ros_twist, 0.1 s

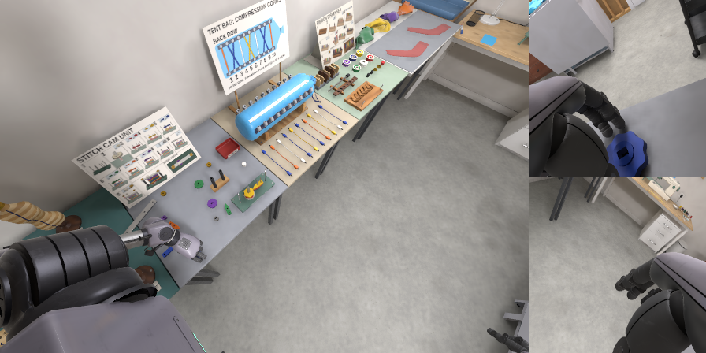R 455 -424 329, 0 0 -100, 100 0 0, 96, tips 15 -12 123, 26 105 124, 5 106 125, -16 106 122, -40 102 103. L 66 333 14, 0 0 -100, -31 95 0, 57, tips 14 -11 125, 24 -83 126, 5 -83 125, -11 -40 66, -27 -37 60. Base. Head 45 62. Camera 205 46 916, 33 33 -88, 71 -71 0

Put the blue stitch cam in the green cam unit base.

right_twist: {linear: {x: 0.000, y: 0.000, z: 0.000}, angular: {x: 0.00, y: 0.00, z: 0.00}}
right_gripper: {position: 0.096}
right_thumb: {thumb_x: 0.000, thumb_y: 0.000, thumb_z: 0.000}
right_index: {index_x: 0.000, index_y: 0.000, index_z: 0.000}
right_middle: {middle_x: 0.000, middle_y: 0.000, middle_z: 0.000}
right_ring: {ring_x: 0.000, ring_y: 0.000, ring_z: 0.000}
right_little: {little_x: 0.000, little_y: 0.000, little_z: 0.000}
left_twist: {linear: {x: 0.000, y: 0.000, z: 0.000}, angular: {x: 0.00, y: 0.00, z: 0.00}}
left_gripper: {position: 0.049}
left_thumb: {thumb_x: -0.009, thumb_y: -0.029, thumb_z: 0.000}
left_index: {index_x: 0.000, index_y: 0.040, index_z: 0.000}
left_middle: {middle_x: 0.000, middle_y: 0.041, middle_z: -0.010}
left_ring: {ring_x: 0.000, ring_y: 0.000, ring_z: 0.000}
left_little: {little_x: 0.000, little_y: 0.000, little_z: 0.000}
cmd_vel: {linear: {x: 0.000, y: 0.000}, angular: {z: 0.00}}
head: {pan: 0.00, tilt: 0.00}
